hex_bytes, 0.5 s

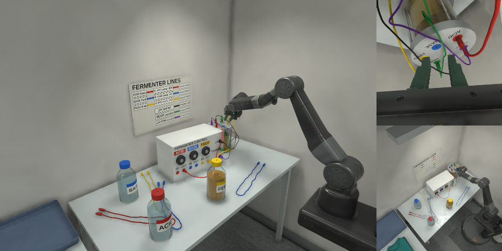R 263 498 1511, -23 76 61, -97 -24 -7, 27. Base. Camera 1537, -1 33 94, 100 3 0

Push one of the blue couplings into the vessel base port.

9446E47D88ED85DDCAC10800800800
